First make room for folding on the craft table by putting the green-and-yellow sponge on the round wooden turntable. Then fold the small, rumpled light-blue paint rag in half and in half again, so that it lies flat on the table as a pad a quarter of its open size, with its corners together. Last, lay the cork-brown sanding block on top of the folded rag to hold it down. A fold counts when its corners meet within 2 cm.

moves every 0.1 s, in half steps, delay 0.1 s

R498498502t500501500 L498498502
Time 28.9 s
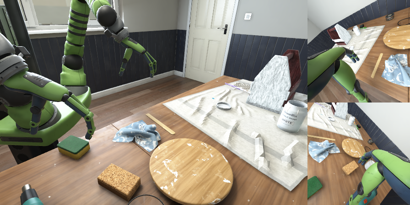C528 R444565331500600500600500496118t515472641i523610644m506610644e341475372 L481559428500600500400500504118t515527641i523390644m506390644e408475509

R494498515500488500500t500506502i500494500m500494500
R484496534500468500500t500511502i500488500m500488500
R474494553498448500500t500511504i500488500m500488500
R467494566498436502500t500512501i500488500m500488500
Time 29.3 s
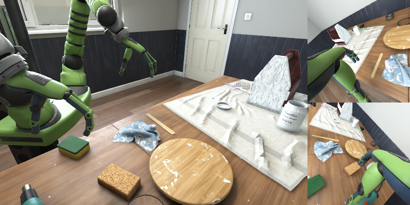C528 R443564334500600500600500507105t515481643i523601644m506601644e340476371 L481559428500600500400500504118t515527641i523390644m506390644e408475509

R466494570498432502500t500508502i500499500m500501500
R466496572500430502500t500510501i500495501m500499500
R466496572500430502500t500495498i500496500m500495500
R466496572500428502500t500495500i500496500m500495500
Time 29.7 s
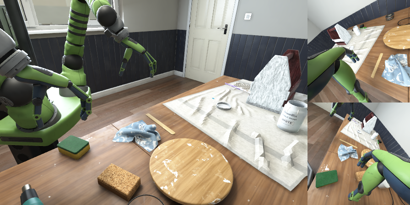C528 R437564346499600498589501546087t515492646i523593644m506597644e334479368 L481559428500600500400500504118t515527641i523390644m506390644e408475509

R466494572500430502500t500501497m500496500
R466494572500430502500t500508502i500496500m500498500
R468494568500436502500t500517503i499489499m500495499
R472496558500444502500t500501499i500500499m500499500
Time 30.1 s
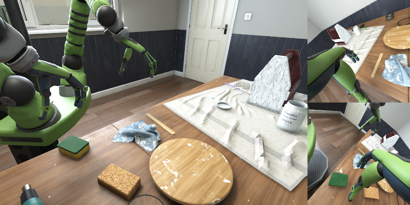C528 R432563358499600498562502578082t515492646i523588644m506591644e332481363 L481559428500600500400500504118t515527641i523390644m506390644e408475509

R480496540500460502500t500502499i500499500m500498500
R489498523500478502500t500494496i501506500m500502500
hold
hold
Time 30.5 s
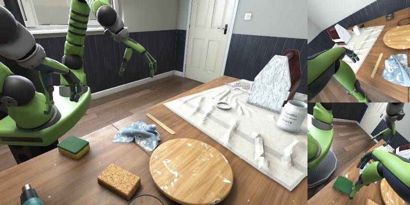C528 R428563365499600497543503590081t515493644i523588644m506590643e332482360 L481559428500600500400500504118t515527641i523390644m506390644e408475509

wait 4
R498496504
hold
hold
hold
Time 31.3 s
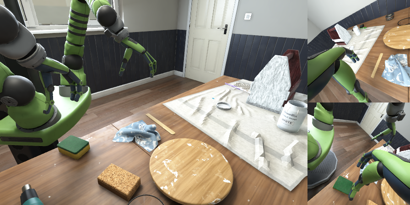C528 R428563365499600497543503590083t515492643i523590643m506591643e332482360 L481559428500600500400500504118t515527641i523390644m506390644e408475509

R498500502 L498500502
R498506502e500506504 L498508502e500508500
R498520502e500520504 L498520502e500522500
R498536502e502536502 L498536502e500538500
R498552502e502546500 L500552502e502548498
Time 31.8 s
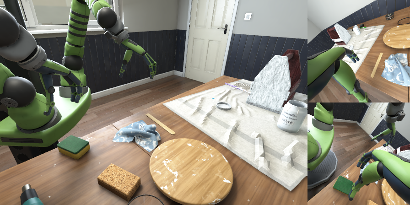C528 R428565365499600497543503590083t515492643i523590643m506591643e333483361 L481561428500600500400500504118t515527641i523390644m506390644e408476509

R498562502e504550500 L500562502e502552498
R498558502e502552500 L498560502e502552498
R500554502e502552500 L498552502e500552500
R500548502e500552500 L498548502e500552500
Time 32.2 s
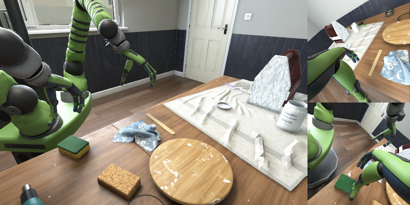C528 R428575365499600497543503590083t515492643i523590643m506591643e333492361 L481572428500600500400500504118t515527641i523390644m506390644e408485509

R498548502e500552500 L498548502e500552500
R498550502e500552500 L498550502e500552500
R498550500e500552500 L498552502e500552500
R498550500e500552500 L498550502e500552500
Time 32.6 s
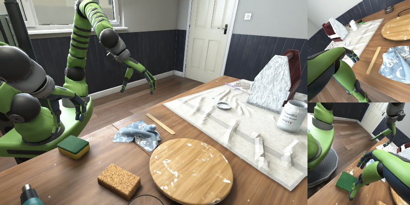C528 R428584365499600497543503590083t515492643i523590643m506591643e333501361 L481581428500600500400500504118t515527641i523390644m506390644e408494509

R498550502e500552500 L498550502e500552500
R498546502e498552500 L498546502e500552500
R498538502e496552500 L498538502e498550502
R500522502e496540500 L500524502e498538502
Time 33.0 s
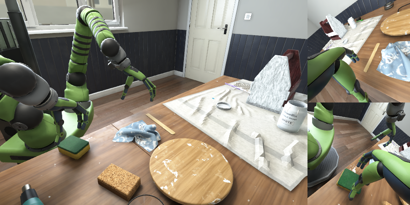C528 R428593365499600497543503590083t515492643i523590643m506591643e333510361 L481589428500600500400500504118t515527641i523390644m506390644e408503509

hold
hold
L498498500
hold
hold
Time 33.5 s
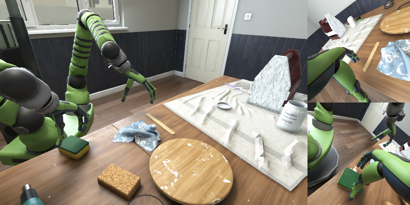C528 R428595365499600497543503590083t515492643i523590643m506591643e333515361 L481591428500600500400500504118t515527641i523390644m506390644e408507509

R498502500t500501500i500499500
R498514500
R498530502500498500500t500505501i499496500m500498500
R498540502t500501500i500499500m500499500
R498542502t500505501i500496500m500498500
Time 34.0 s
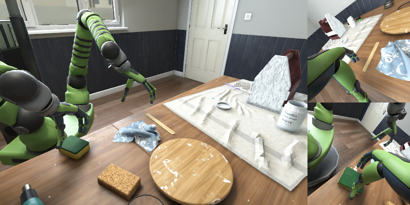C528 R428597365499600497543503590079t515495644i523588643m506590643e333515360 L481591428500600500400500504118t515527641i523390644m506390644e408507509

R498536502500498500500t500498499i500500501m500498500
R498528502
R498516502t500497499i500501500
hold
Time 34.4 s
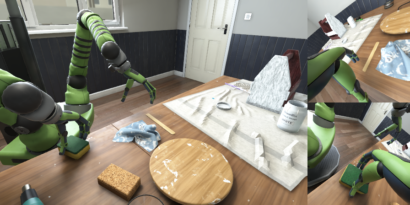C528 R428604365498600498541503591076t515497644i523587644m506588643e336514360 L481591428500600500400500504118t515527641i523390644m506390644e408507509

hold
R498500502t500503500i500497500m500497500
Rt500508501i500492500m500492500
Rt500512502i500488500m500488500
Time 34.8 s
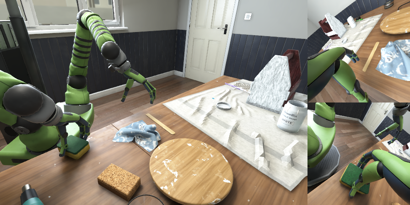C528 R428605365499600498541503591076t515496644i523587644m506588643e336514360 L481591428500600500400500504118t515527641i523390644m506390644e408507509

Rt500505501i500489500m500488500
Rt500505501i500495500m500495500
Rt500501500i500499500m500499500
Rt500508501i499496499m500499499
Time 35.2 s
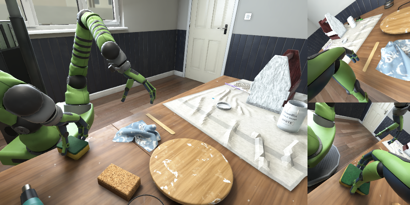C528 R428605365499600498541503591057t515504646i523576644m506576644e336514360 L481591428500600500400500504118t515527641i523390644m506390644e408507509

Rt500514502i499491498m500496499
Rt500519502i499488497m500494498
Rt500518502i499489498m500493499
Rm500493499
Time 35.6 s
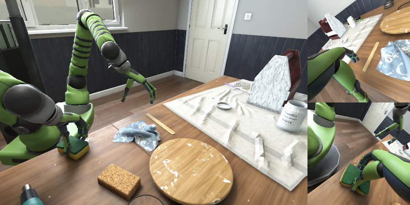C528 R428605365499600498541503591045t515512647i523571643m506574643e336514360 L481591428500600500400500504118t515527641i523390644m506390644e408507509

Rt501509501
Rt501505500i500496500m500496500
Rt501503500i500497500
Rt500502500i501498500m500498500
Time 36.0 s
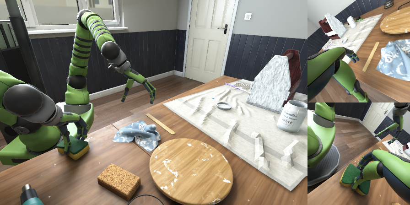C528 R428605365499600498541503591042t515513647i522569643m506571643e336514360 L481591428500600500400500504118t515527641i523390644m506390644e408507509

hold
R500494500t500502501i500498500 L498498500500506500500t500497501i500503500m500503500
R502474500t500502500i500498500 L501500488500528502500t500492502i500509500m500509500
R508450499i500498500m500498500 L501500478500550502500t500490502i500512500m500512500
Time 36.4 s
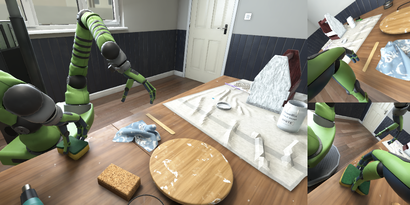C528 R428605365499600498541503591046t514510646i523570644m506571644e336514360 L481591428500600500400500506118t515525642i523392644m506392644e408507509

R516418498 L502500468502566504500t500491503i500512500m500512500
R530400495500502500500 L504498465502572504500t500490501i500512500m500512500
R557398487500514500500t500503500i499498499 L504500465502574504500t500491500i500512500m500512500
R587412482500530500500 L504500465500574504500i500512500m500512500
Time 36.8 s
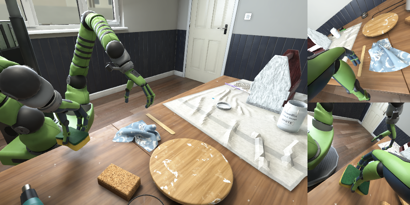C528 R432591364499600498542503591046t514510646i524571644m506572644e335514360 L482592422498600503410497543088t515512645i523409644m506408644e412509512

R614442477500544500500t500502500 L504500465500574504500t500496499i500512500m500512500
R632470473500554498500 L504498463501574506500t500497497i500512500m500512500
R639488470500558498500m500498499 L502498466501572506500t500491500i500512500m500512500
R643496468498560498500 L503498470500566504500t500490502i500512500m500512500
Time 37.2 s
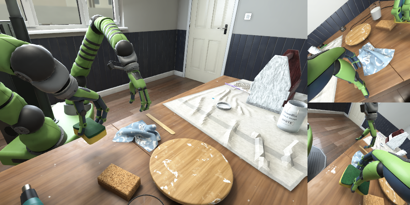C528 R452582360498600498564503577047t514510646i523572644m506572644e347510361 L482592416497600506437494578069t515508643i523424644m506424644e422514515

R643498468498560498500 L500498482500544502500t500488502i500512500m500512500
R645500467498560498500 L499498492t500489501i500505500m500505500
R643500468500560498500 Lt500489501i500504500m500504500
R645500467500560498500 Lt500488501
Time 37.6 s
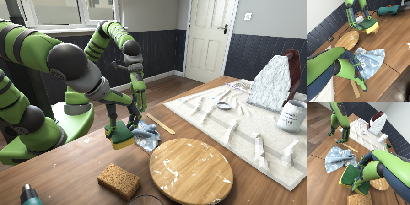C528 R477581354496600499587504549047t514510646i523572644m507572644e366507362 L483592412497600507458493590042t515493646i523436644m506436644e431520516

R643500468498558498500 Lt500496501i500501500m500501500
R639502468498558498500 Lt500493501i499505498m500503499
R628510471498554496500 Lt500498500i500500499m500501500
R612520475498550496500 Lt500497499i500499500
